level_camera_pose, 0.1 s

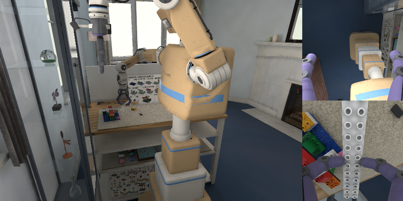R -220 527 1284, 0 100 0, 94 0 -33, 25, tips 0 -21 130, 0 20 130. L -171 95 598, -4 100 -1, -24 0 97, 126, tips 0 75 146, 0 -74 147. Base. Camera 641, 0 35 94, 100 1 0
R445632571500600500594500467025t500500500i500500500 L457524400496600499476500597126t500500500i500500500 B500500500

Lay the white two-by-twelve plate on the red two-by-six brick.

R440631573500600500587500451010t500505497i500491496
